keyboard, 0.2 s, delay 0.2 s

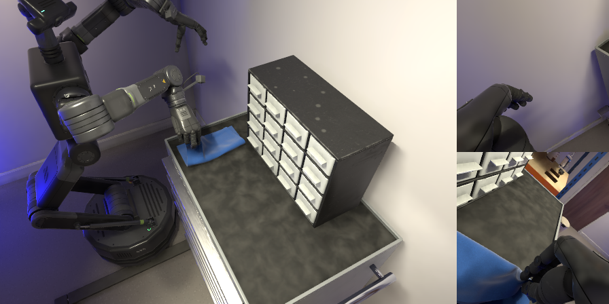R -138 721 701, 3 100 -5, 48 -5 -87, 0, tips 15 35 126, 25 47 125, 4 49 126, -10 43 56, -22 42 51. L -168 595 1112, 0 100 0, -90 0 -44, 96, tips 15 12 123, 21 -106 124, 4 -106 125, -13 -107 122, -28 -104 102. Camera 796, -3 74 67, 100 4 0

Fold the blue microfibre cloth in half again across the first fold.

-
